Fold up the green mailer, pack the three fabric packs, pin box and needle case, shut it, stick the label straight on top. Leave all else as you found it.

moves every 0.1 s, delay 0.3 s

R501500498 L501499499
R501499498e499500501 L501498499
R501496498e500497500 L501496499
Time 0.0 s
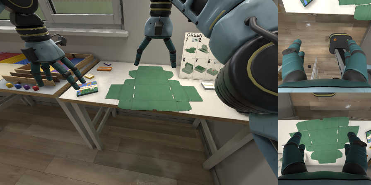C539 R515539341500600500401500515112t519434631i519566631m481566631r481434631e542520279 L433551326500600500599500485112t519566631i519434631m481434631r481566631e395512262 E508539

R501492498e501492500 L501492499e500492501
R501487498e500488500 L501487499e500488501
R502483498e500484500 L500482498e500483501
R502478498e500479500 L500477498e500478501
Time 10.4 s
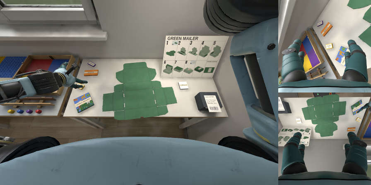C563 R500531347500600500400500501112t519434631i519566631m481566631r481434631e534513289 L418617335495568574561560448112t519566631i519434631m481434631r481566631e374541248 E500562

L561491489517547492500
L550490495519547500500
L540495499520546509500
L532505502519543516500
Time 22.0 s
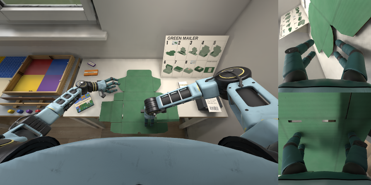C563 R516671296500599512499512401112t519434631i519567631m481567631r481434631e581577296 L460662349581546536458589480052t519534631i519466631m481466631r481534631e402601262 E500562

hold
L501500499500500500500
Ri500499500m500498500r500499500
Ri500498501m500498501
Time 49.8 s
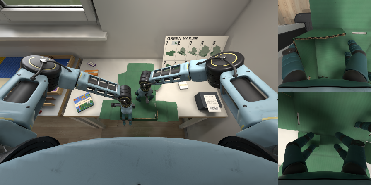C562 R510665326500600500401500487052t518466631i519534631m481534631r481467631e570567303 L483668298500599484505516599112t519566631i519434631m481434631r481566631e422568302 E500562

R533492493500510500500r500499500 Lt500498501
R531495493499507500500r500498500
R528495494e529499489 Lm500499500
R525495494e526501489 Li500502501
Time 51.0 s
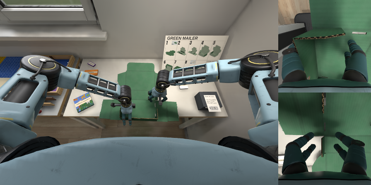C562 R530658320499600500400499504052t518466631i519534631m481534631r481466631e590561298 L483668298500599484504516599112t519566631i519433631m481434631r481566631e422568302 E500562

Rm500481496r500519496 Lm500502501
Rm500481494r500519494 Lr500499501
Rm500482493r500518493 Lt500499501m500503501
Rm500484493r500516493 Li500501500
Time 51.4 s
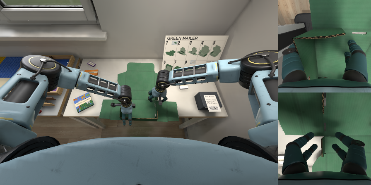C562 R530658320500600500400499504052t518466631i519534631m481522631r481478631e590561298 L483668298499599484504516599112t519566631i519435631m481433631r481566631e422568302 E500562

Rm500485493r500515493
Rm500484490r500516490 Li500500501
Li500499501
hold
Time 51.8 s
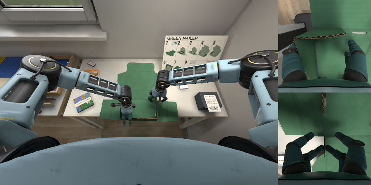C562 R530658320500600500400499504052t518466631i519534631m481507626r481493626e590561298 L483668298499599484504516599112t519566631i519435631m481434631r481566631e422568302 E500562

Li500501500
Lt500498501
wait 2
R498500491 Li500502500
R497501481500501500500e505506496
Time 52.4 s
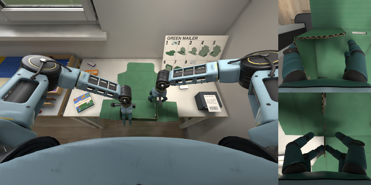C562 R530658320499600500400499504052t518466631i519534631m481507625r481493625e589561298 L483668298499599484504516599112t519566631i519434631m481435631r481566631e422568302 E500562

R497504473e514522487 Lt500499500
R498507471e517538479 Lm500501500
R500512473e517543475 Li500499500
R500515475e512539476 Lm500501500
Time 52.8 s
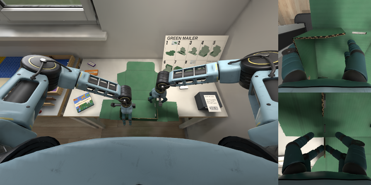C562 R529658317500600500400499505052t518466631i519534631m481507625r481493625e591563296 L483668298499599484504516599112t519566632i519435631m481434631r481566631e422568302 E500562

R500518478e507533479 Lt500499500r500500501
R499520482e503526484 Lm500500501
R499515488e501516490 Li500500501
Re500508495
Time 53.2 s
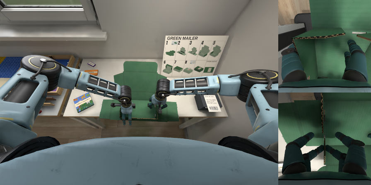C562 R529662308499600500400499505052t518466631i519534631m481507625r481493625e596577288 L483668298499599484504516599112t519566631i519434631m481434631r481566631e422568302 E500562

Li500501501r500499500
Lm500502501
hold
Li500502501m500503501r500499500
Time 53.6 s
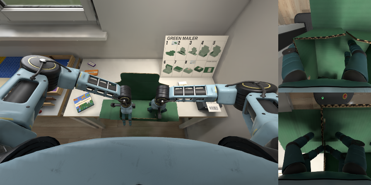C562 R528666305499600501400499505052t518466631i519534631m481507625r481493625e596581286 L483668298500599484505516599112t519566631i519433631m481433631r481566632e422568302 E500562

Rt500517500i500487500
Rt500522499i500484499 Li500503501r500499500
Rt500524497i500481496 Lm500502500
Rt500524494i500481495 Lt500499501m500502500
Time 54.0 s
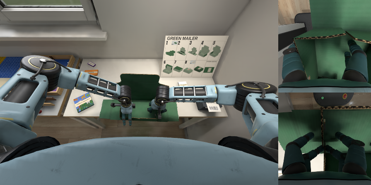C562 R528666305499600501400499505047t518470631i519532631m481507625r481493625e596581286 L483668298500599483504517599112t519566631i519433631m481434631r481566631e422568302 E500562

Rt500519494i500482494
Ri500483493
Rt500513494i500483492
Rt500518489 Lm500499500
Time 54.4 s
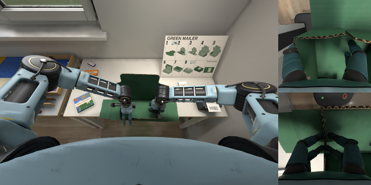C562 R528666305499600501400499505000t518498628i519513628m481507625r481493625e596581286 L483668298499599484504516599112t519566631i519434631m481435631r481566631e422568302 E500562

Li500501500
hold
hold
R499503499i500481491
R499504499t500515490 L498503498
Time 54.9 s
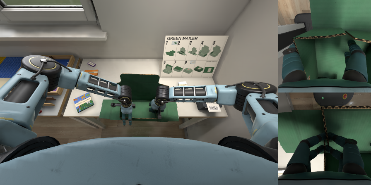C562 R528666304499600501400499505000t518500627i519514628m481507625r481493625e596581286 L483668298499599484504516599112t519566631i519435631m481434631r481566631e422568302 E500562

L498490495
L498474491
L498457489498499500500i500499500
L495448488499497499500t500501500m500499500r500501500e481469499
R500503498500497500500 L486452486499490497500
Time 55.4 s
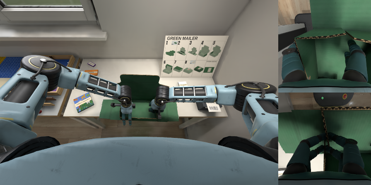C563 R528666304499600500400499505000t518500627i519514628m481507625r481493625e596581285 L482667297499598483504518598112t519566632i519435631m481434631r481566631e421566302 E500562

R500503497500493500500 L474462484499482494500
L461477481499473490500
R500503497 L453489478500467488500e422499440
L450497475500463486500r500499500e419509417
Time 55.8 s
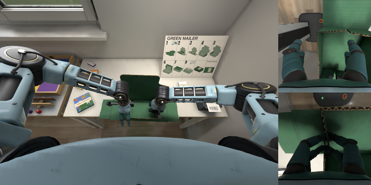C563 R528667304499600501400499503000t518501627i519514628m481507625r481493625e596581285 L479650293503598482498518598112t519566632i519434631m481434631r481567631e409557299 E500562

L450501473500462487500e429512402
L455502473500464488500e447506401
L462504474500468490500e465498410
L478509474500476493500
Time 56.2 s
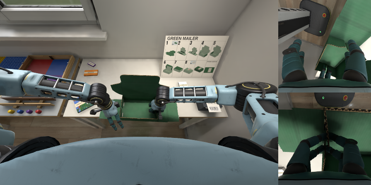C563 R529666304499600501400499499000t518501627i519514628m481507625r481493625e597581285 L465646286524596487464521591112t519566632i519434631m481433631r481566631e383558274 E500562

L492514476500484497500
L500513483500491499500
L502507491
hold
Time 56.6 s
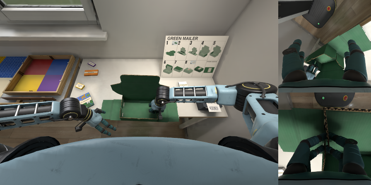C562 R529667304499600501400499499000t518501627i519514628m481507625r481493625e597581286 L453648278537593499437526573112t519566632i519434631m481433631r481566631e374558251 E500562

L501500498
hold
hold
L496499518499488498500t500488500i500512500m500512500r500488500
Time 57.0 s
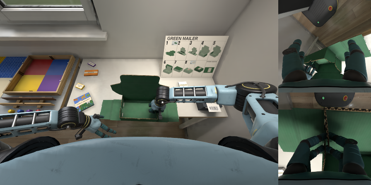C562 R529667304499600501400499499000t518501627i519514628m481507625r481493625e597581285 L453651275538593501433527569112t519566632i519434631m481433631r481566631e374558250 E500562

L490498537498475495500
L485498553497465493500i500511500m500511500r500489500
L484497558497462492500t500491499i500510499m500510499r500489499
L483497561497460492500t500490499i500510499m500511499r500489499
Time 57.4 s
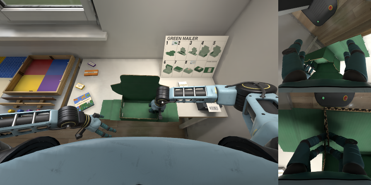C562 R528667304499600501400499499000t518501627i519514628m481507625r481493625e597581285 L452651280539592504426529561099t519557632i519442632m481442632r481557632e374558250 E500562

L483497563498460492500t500490500i500511500m500511500r500489500
L486500566498461492500t500489500i500512500m500512500r500488500
L492503568498465493500t500488500i500512500m500512500r500489500
L505510568499475495500t500492499i500513499m500513499r500486499e516513545
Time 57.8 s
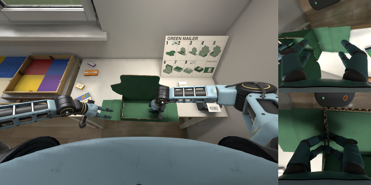C562 R529667304499600501400499499000t518501627i519514628m481507625r481493625e597581285 L447650301542589519410539520076t519546631i519454631m481454631r481545631e374558252 E500562

L516516565500485497500t500497500i500503500m500503500r500496500
L521522550t500490499i500514498m500514498r500486498
L519526532t500499500i500499500m500500501r500502500
L514528515m500499500
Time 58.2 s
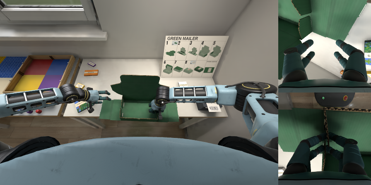C562 R529667304499600501400499499000t518501627i519514628m481507625r481493625e597581285 L447653325541586531412545489053t519535631i519466631m481466631r481532631e379562265 E500562

L509528505i500495501r500506501
L506522497m500497500
L504515492
L503508492
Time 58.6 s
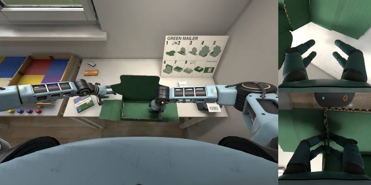C563 R528667304499600501400499499000t518501627i519514628m481507625r481493625e597581285 L452662333540586532412546488051t519534631i519467631m481467631r481533631e386568274 E500562

hold
L501501497
hold
hold
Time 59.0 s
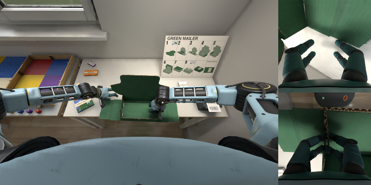C563 R529667304499600501400499499000t518501627i519514628m481507625r481493625e597581285 L453666331540586532412546488051t518533631i519466631m481466631r481534631e387571274 E500562

R501503498500501499500 L499501492500498500500
R501503497500502499500 L498499488500496500500
L497492490500496500500t501502501e492503485
L498484494500498500500e492500486
L497481493500503501500e491496486
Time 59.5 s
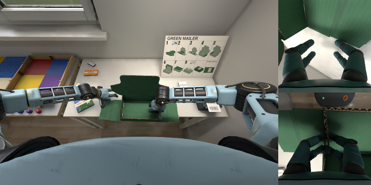C563 R528667303499600501400499500000t518501627i519514628m481507625r481493625e597581285 L452666330539586533412545486051t518533631i519466631m481466631r481534631e386571273 E500562

L496481485501508502500
L493484470501516503500t500499500
L490486457502524504500
L488487446502530506500
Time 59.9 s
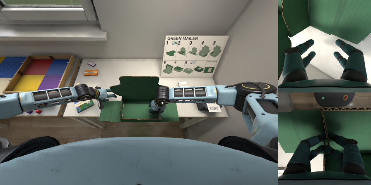C563 R529667303500600501400499501000t518501627i519514628m481507625r481493625e597581285 L451661327539586532411544488053t519535632i519466631m481466631r481534631e382570267 E500562

L489487440502534506500
L489486434502535507500
L489485432502536507500
L489485432502536507500
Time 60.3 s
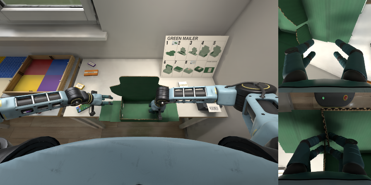C563 R529667303500600501400500501000t518501627i519514628m481507625r481493625e597581285 L447656310542588522409538518052t519534632i519466631m481466631r481534631e377563258 E500562

L489485435501535507500
L491487445501531506500
L494490457500525505500
L498495473500516503500
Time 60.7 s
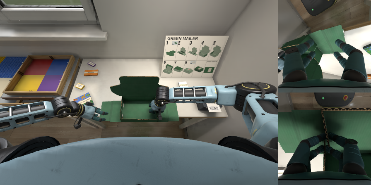C563 R529667303500600501400500501000t518501627i519514628m481507625r481493625e597581285 L443651287540591508422530555052t519534632i519466631m481466631r481534631e373555244 E500562

L500498487
hold
hold
hold
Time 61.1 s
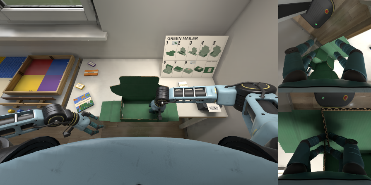C562 R529667303500600501400500501000t518501627i519514628m481507625r481493625e597581285 L441648276537593500435526571052t519534632i519466631m481466631r481534631e372552238 E500562

hold
hold
L501499499
L502499499
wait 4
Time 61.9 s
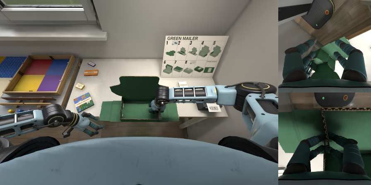C562 R529667303500600501400500501000t518501627i519514628m481507625r481493625e597581285 L441648276537593499435526571052t519534632i519466631m481466631r481534631e372552238 E500562

Lt499505501i500495501m500495501r500505501
Lt499515502i500485502m500485502r500515502
Lt500525501i500475501m500474501r500525501
Lt500524499i500473499m500473499r500527499
Lt500518498m500480498
Lt500509498
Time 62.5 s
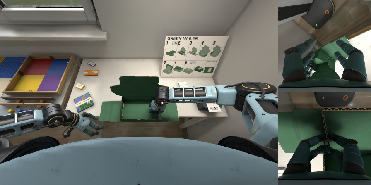C562 R529667303500600501400500501000t518501627i519514628m481507625r481493625e597581285 L441648276537593499435526571070t518544633i519458633m481458633r481542633e372552238 E500562

hold
Li500498499
L500502499499499499500t500494500i500505500m500506500r500495500
L498516499497491493500t500488500i500511500m500512500r500489500
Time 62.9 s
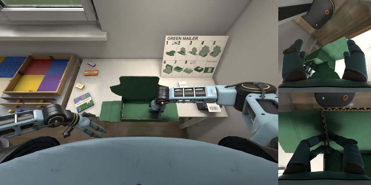C562 R529667303500600501400500501000t518501627i519514628m481507625r481493625e597581285 L441648276537593499435526571112t519566631i519435632m481434631r481565631e372552238 E500562

L496531499494482486500i500511500r500489500
L493542499492476482500t500490499i500510499m500511499r500490499
L492544499491474481500t500490499i500510499m500511499r500490499
L491542499492475483500t500489497i500511499m500511498r500489498
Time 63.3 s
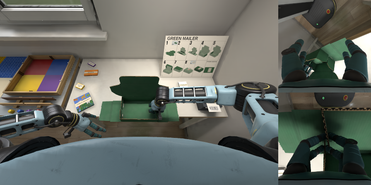C562 R528667303499600501400499501000t518501627i519514628m481507625r481493625e597581285 L441653276544590499431534564096t519556632i519444632m481443632r481556632e372553240 E500562

L491539501493477485500t500488489i500512492m500512490r500488491
L491537502494478487500t500488487i500514486m500515485r500485485
L492541501494477486500t500495492i500506491m500506491r500494491
L494548500493475484500t500494494i500505492m500505493r500495493
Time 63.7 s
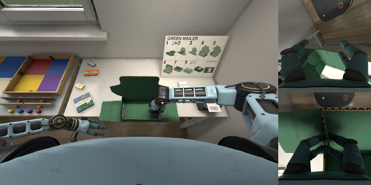C562 R529667303500600501400500501000t518501627i519514628m481507625r481493625e597581285 L439667276562579505426555538070t519542628i519456630m481456629r481544629e374560245 E500562

L497553501494478485500t500500499i500500499m500499500r500501500
L499553504496483489500t500493498i500510498m500510498r500490498
L501551505498490495500t500499499i500502499m500502499r500498499
L501547506t500493498i500510497m500511497r500489497
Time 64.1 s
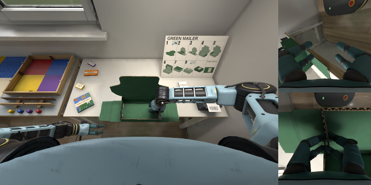C562 R529667303500600501400500501000t518501627i519514628m481507625r481493625e597581285 L437683276572567516431571514053t519534617i519464619m481465618r481535619e378574248 E500562

L501535512500498500500t500501498i500499497m500499497r500501497
L501521521t500498499i500502499m500502499r500499499
L501508528t500503499i500497498m500496499r500504498
L501501530t500502500i500498499r500503499
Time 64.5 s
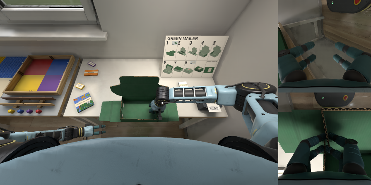C562 R529667303500600501400500501000t518501627i519514628m481507625r481493625e597581285 L436699279574563521434575506042t519529616i519471617m481472616r481528617e387590250 E500562

L500499522
L501498512r500501500
L500499504
hold
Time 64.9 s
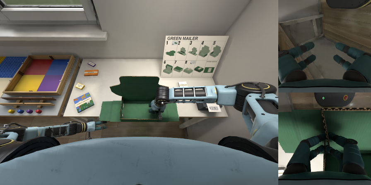C563 R529667303500600501400500501000t518501627i519514628m481507625r481493625e597581285 L437701288574563521434575506047t519532615i519469616m481469616r481532615e391593254 E500562

hold
hold
L501482497499500500500
L501464496498500500500
L505451495497501501500
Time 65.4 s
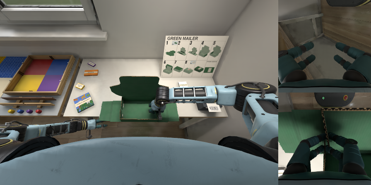C563 R529667303500600501400500501000t518501627i519514628m481507625r481493625e597581285 L437701290574564522434575506047t519532615i519468616m481468615r481532616e391593255 E500562

L509448496496502501500
L514447496496503502500
L517448497497504503500
L523449498497506504500
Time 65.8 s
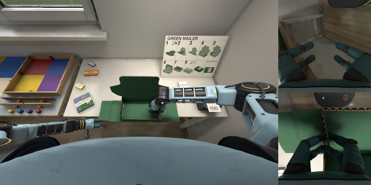C562 R529667303500600501400500501000t518501627i519514628m481507625r481493625e597581285 L437690289573565520433574504047t519532615i519468616m481468615r481532616e382581254 E500562

L529451501497510504500m500499500
R501503499 L534454509498516504500
L535458517498520504500
L536464522497515505500e506489528
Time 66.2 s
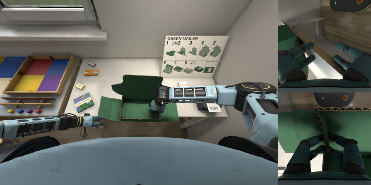C562 R529666303499600501400499501000t518501627i519514628m481507625r481493625e597581285 L443672287571569513430571505047t519532615i519468616m481468615r481532616e376567253 E500562

L536470524496506505500e508494527
L534475522495497505500e508497523
L532479519496492504500e508498520
L531484515497491502500
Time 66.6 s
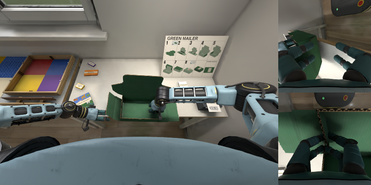C563 R529667303499600501400499501000t518501627i519514628m481506625r481493625e597581285 L455659292568573499428568516047t519532615i519468616m481468615r481532616e378562262 E500562

L532490512498492501500
L532501508498495504500e516506528
L531510503499498509500e520512530
L526514499499499519500e522519527
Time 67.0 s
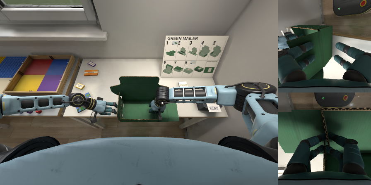C563 R529667303500600501400500501000t518501627i519514628m481506625r481493625e597581285 L466652299565576500424565507047t519532615i519468616m481468615r481532616e381561269 E500562

L519515499500498529500i500497501m500498501e526523527
L512518501502497533500i500496501e530527526
L507522503503497530500e532531522
L504527501502498520500i500497501m500500499e526532511
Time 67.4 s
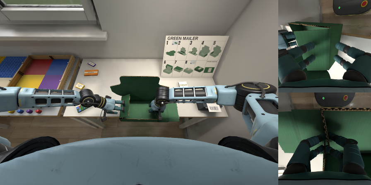C563 R529667303500600501400500501000t518501627i519514628m481506625r481493625e597581285 L475655300554584499416554504045t519532615i519470615m481468615r481532616e388566278 E500562

L502529498501499511500i500497501m500501499e517530501
L500522497e508521496
hold
Li500498501
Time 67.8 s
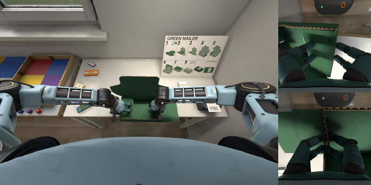C563 R528667303500600501400500501000t518501627i519514628m481506625r481493625e596581285 L477663301526596502404526503047t519532615i519468615m481468616r481532616e397577283 E500562

Lm500499501
hold
hold
L496503499499500505500t500495496r500495496e503504500
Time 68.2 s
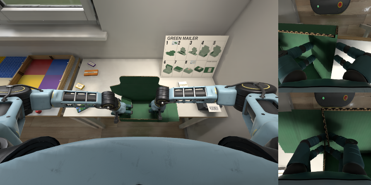C563 R528666303500600501400500501000t518501627i519514628m481506625r481493625e596581285 L477667300524597503403524503049t519532615i519467616m481468615r481532616e397579282 E500562

L493505500499500509500i500501500e507508501
L492506499498500512500t500496496e511509504
L491507500498500514500t500497497i500500499r500497497
L491506499498499514500t500497498
L492506500498499514500t500497499r500497498
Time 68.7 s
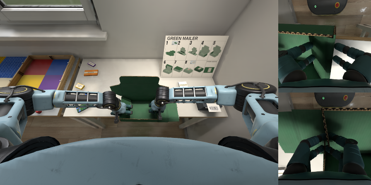C563 R528667303500600501400500501000t518501627i519514628m481506625r481493625e596581285 L475668300517599502401516503044t519527612i519467616m481468616r481528612e399581283 E500562

L494504500t500496499r500497498
L497502500500500505500t500496500r500496499
Lt500494499i500499500r500496499
Lt500495500r500495500
